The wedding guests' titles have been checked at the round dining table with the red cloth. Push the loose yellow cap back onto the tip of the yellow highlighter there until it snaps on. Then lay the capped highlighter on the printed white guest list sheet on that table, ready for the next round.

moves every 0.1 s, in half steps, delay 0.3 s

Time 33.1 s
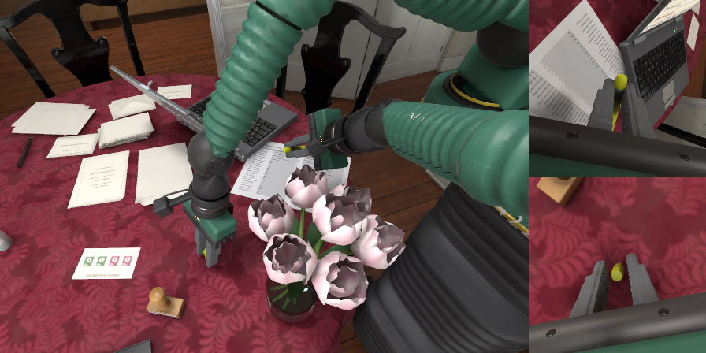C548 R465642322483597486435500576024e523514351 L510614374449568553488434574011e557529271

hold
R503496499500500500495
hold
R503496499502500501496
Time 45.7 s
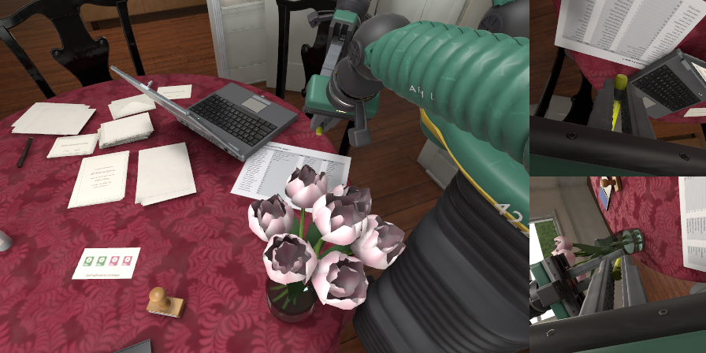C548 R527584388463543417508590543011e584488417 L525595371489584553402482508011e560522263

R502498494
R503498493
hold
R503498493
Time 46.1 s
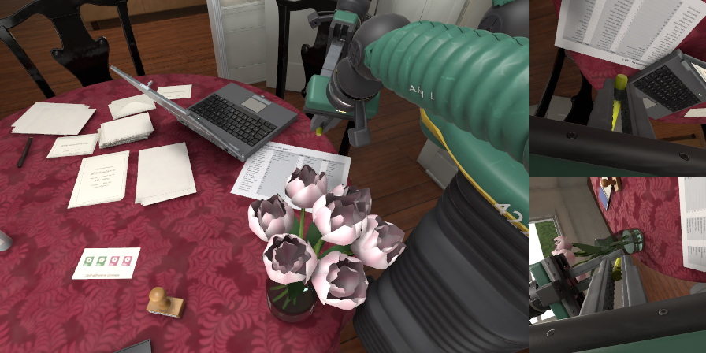C548 R527584388463543417508590543011e584488417 L525595371489584553402482508011e560522263

R503500493
R503496499 L503496499500500500500
hold
hold
L503498499
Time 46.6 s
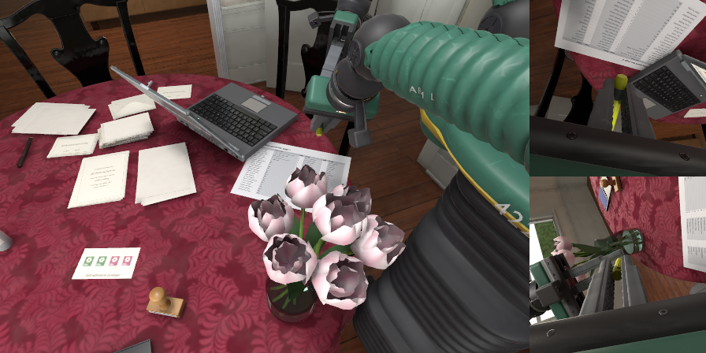C548 R527584387463543418508590543011e584488417 L525595371489584553402482508011e560522263

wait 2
R503498497
R503500493
R502502490
R501502487
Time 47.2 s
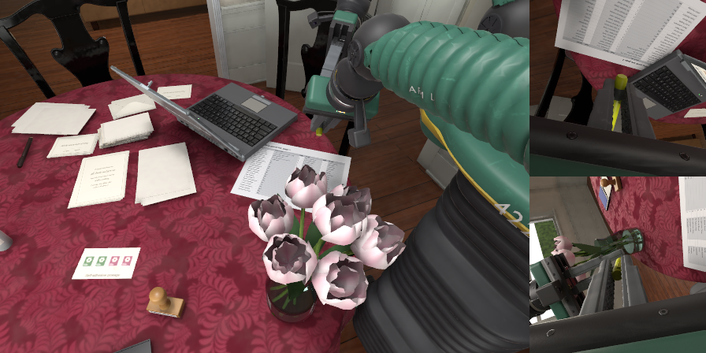C548 R527584387463543417508590543011e584488417 L525595371489584553402482508011e560522263

R501500487
R503500488
R503500488
R503500488
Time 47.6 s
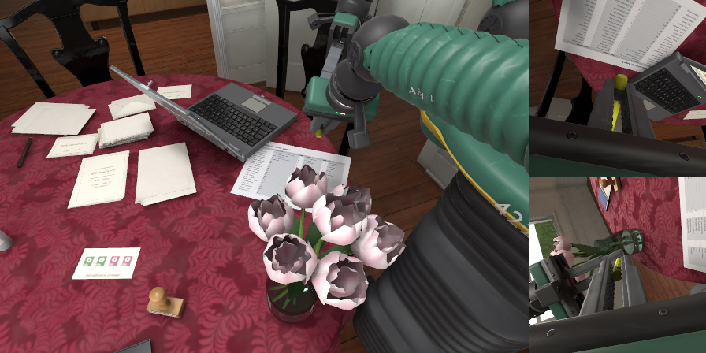C548 R527585387463543418508590543011e584488417 L525595370489585552402482508011e560522262

R501502486
hold
R501500486
R501500486
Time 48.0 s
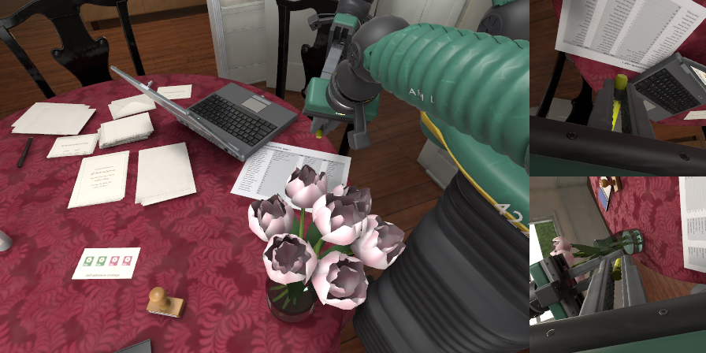C548 R527585386463543418508590543011e584488417 L525596369489585552402482508011e560522262

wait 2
R502498494
R504498491
hold
R504498491
R505496493
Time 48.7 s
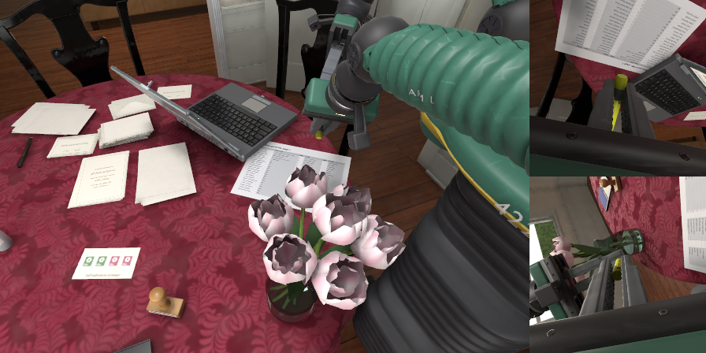C548 R527585386463543418508590543011e584488417 L525596369489585552402483508011e560522262

R504496495
R504496495
R503496497
hold
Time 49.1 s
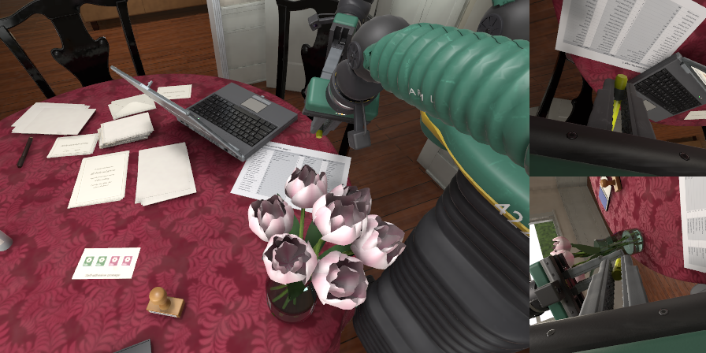C548 R527585386463543418508590543011e584488417 L525595370489585552402482508011e560522262

hold
hold
hold
hold
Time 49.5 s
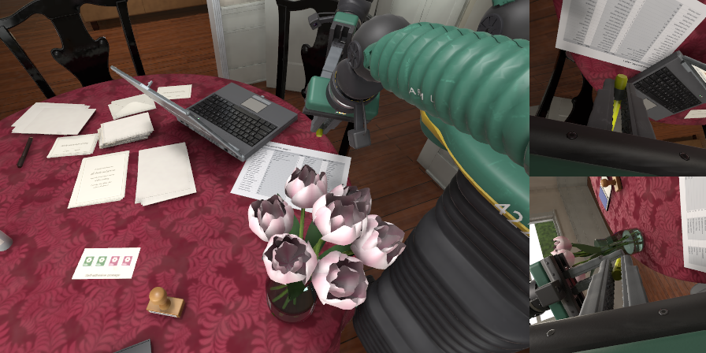C548 R527584387463543418508590543011e584488417 L525595370489584553402482508011e560522262

R503496497
R503496499
hold
R502496501
hold
R504496501
R504496501
R503494503
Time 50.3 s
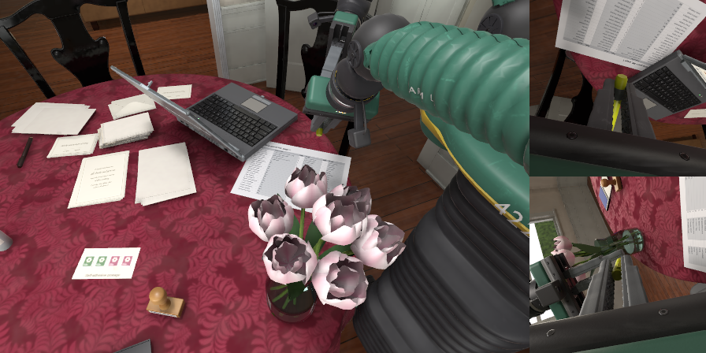C548 R527584387463543417508590543011e584488417 L525595371489584553402482508011e560522263

hold
hold
hold
hold
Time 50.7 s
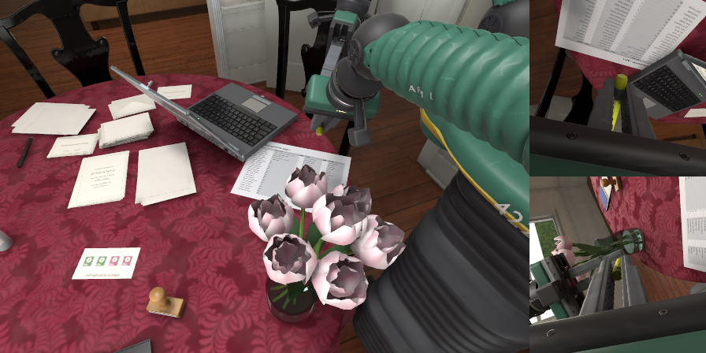C548 R527584387463543417508590543011e584488417 L525595371489584553402482508011e560522263

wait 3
R503496499
R503498497500500500514
hold
R503496499500500500506
hold
R503498499500500500511
hold
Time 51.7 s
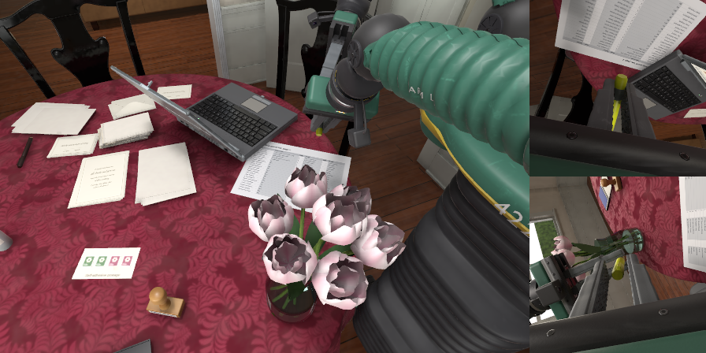C548 R527584387463543417508590543025e584488417 L525595371489584553402482508011e560522263

hold
R503496499
R503496499500500500509
R505494504
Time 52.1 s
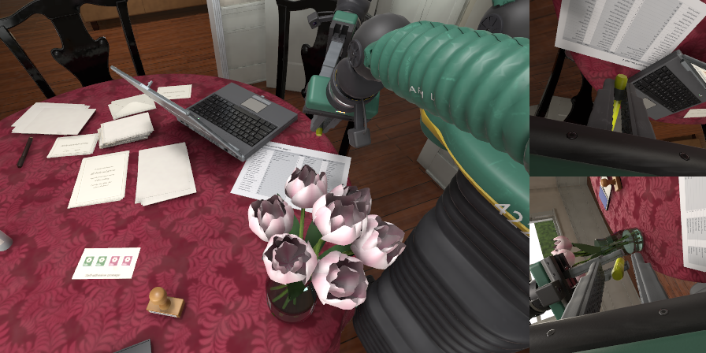C548 R527584387463543417508590543035e584488417 L525595371489584553402482508011e560522263

R508490512502500501505
R509486521
R508482529500502500506
R508480533
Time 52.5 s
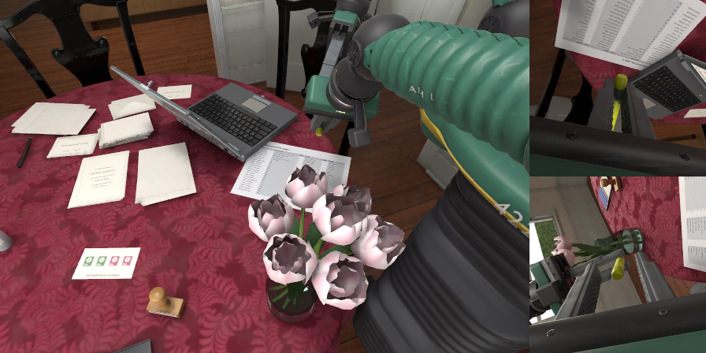C548 R527584388464543417508590543044e584488417 L525595371489584553402482508011e560522263

R506480534500498500505
R502480533500494500500
R496480533499492502506
R492478531499490502500
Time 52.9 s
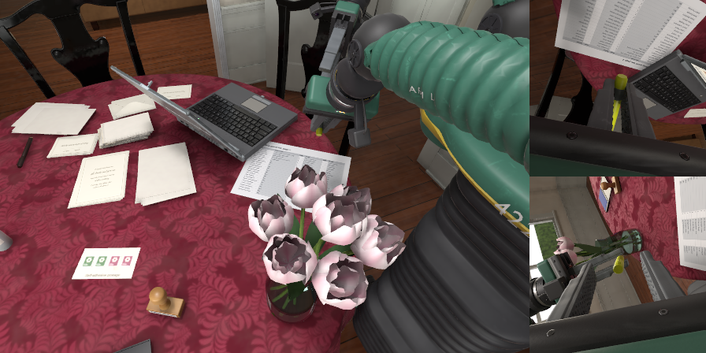C548 R528581394463543418508590544055e585487416 L525595371489584553402482508011e560522263

R491478529500488500505
R487480527500488500500
R486482525500490500506
R489484517498492499500
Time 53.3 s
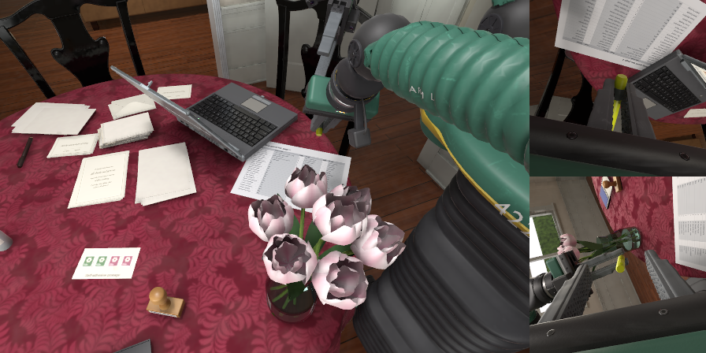C548 R527577401467543416505590544066e584489418 L525595371489584553402482508011e560522263

R496488511499494502500
hold
R503496499500500500500
hold
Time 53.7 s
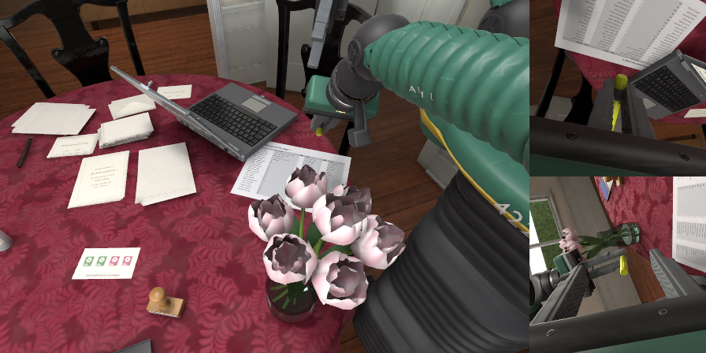C548 R524574407475543414503590544077e580492420 L525595371489584553402482508011e560522263

hold
hold
Le493528497
Le487558490
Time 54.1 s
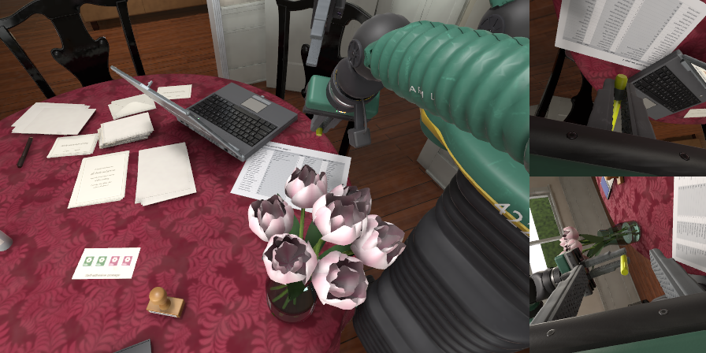C548 R524573407475543413502590544077e580493421 L525595371489584553402482508011e560522263

Le487568490
Le489570496
Le491576501
Le493578506
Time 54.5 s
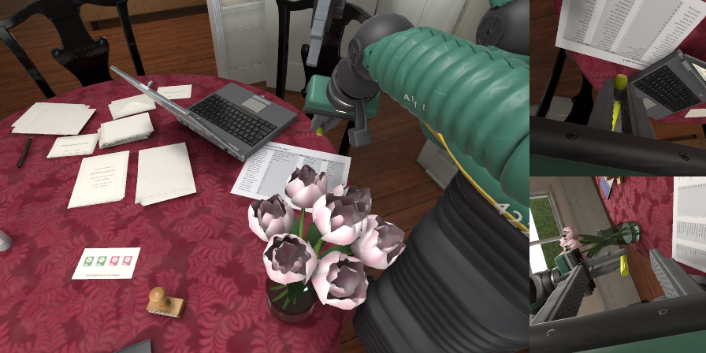C548 R524573408475543413502590544077e580493421 L525595371489584553402482508011e559528261

Re500504504 L504500501499500502500e496554509
L504504501497502501500e499520508
Re499504502 L503510499497504503500e497504512
L503516499494506504500e497502512
